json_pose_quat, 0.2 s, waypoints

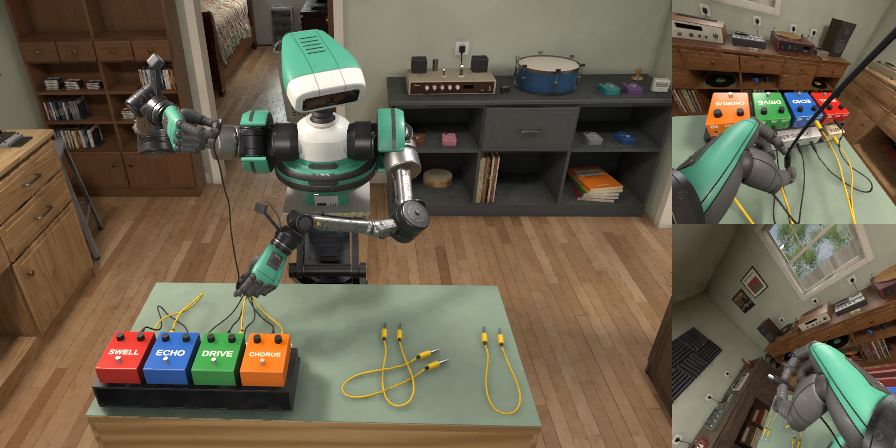R 543 -175 559, 1 97 -26, 100 -1 0, 0, tips 19 35 106, 20 55 108, 7 45 62, -10 43 56, -22 41 51. L 543 -187 153, -7 -72 -70, -100 1 9, 10, tips 15 -30 125, 15 -66 126, 6 -43 74, -10 -40 66, -22 -39 60. Base. Camera 1599 117 992, -85 -5 -53, -4 100 -3
{"right": {"position": [0.543, -0.175, 0.559], "rotation": [0.430, -0.562, -0.559, -0.433], "gripper": 0.000, "thumb": [0.019, 0.035, 0.106], "index": [0.020, 0.055, 0.108], "middle": [0.007, 0.045, 0.062], "ring": [-0.010, 0.043, 0.056], "little": [-0.022, 0.041, 0.051]}, "left": {"position": [0.543, -0.187, 0.153], "rotation": [0.304, 0.661, -0.641, 0.244], "gripper": 0.010, "thumb": [0.015, -0.030, 0.125], "index": [0.015, -0.066, 0.126], "middle": [0.006, -0.043, 0.074], "ring": [-0.010, -0.040, 0.066], "little": [-0.022, -0.039, 0.060]}, "base": [0.000, 0.000, 0.000]}

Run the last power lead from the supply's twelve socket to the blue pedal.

{"right": {"rotation": [0.430, -0.562, -0.558, -0.433], "thumb": [0.019, 0.041, 0.104], "index": [0.020, 0.048, 0.103], "middle": [0.007, 0.045, 0.063], "little": [-0.021, 0.041, 0.051]}, "left": {"position": [0.543, -0.184, 0.153], "gripper": 0.007, "thumb": [0.015, -0.030, 0.124], "index": [0.016, -0.064, 0.125], "little": [-0.021, -0.039, 0.059]}}
